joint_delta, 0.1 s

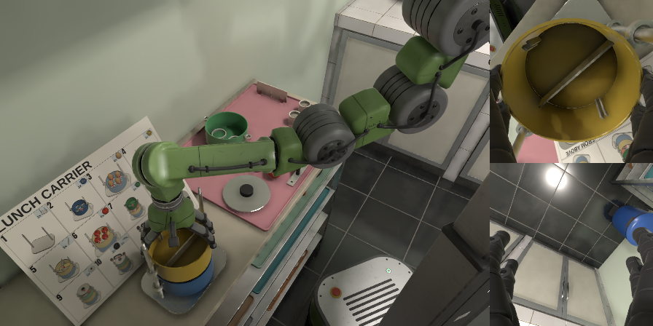R joints 32 -23 74 60 123 144 27, 408 -397 201, 0 0 -100, 42 91 0, 126, tips 18 -74 147, 18 74 147, -18 74 147, -18 -74 147. L joints 83 6 52 39 139 120 -45, 140 681 136, -1 0 -100, 20 98 0, 126, tips 18 74 146, 18 -74 146, -18 -74 146, -18 74 145. Torso joints 846. Base. Camera -333 711 859, 64 -26 -72, -37 -93 0

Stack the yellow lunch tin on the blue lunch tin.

Ri500500500m500500500r500500500 L500501489503508486509491t500477506i501536507m501536507r501459507 B500500500
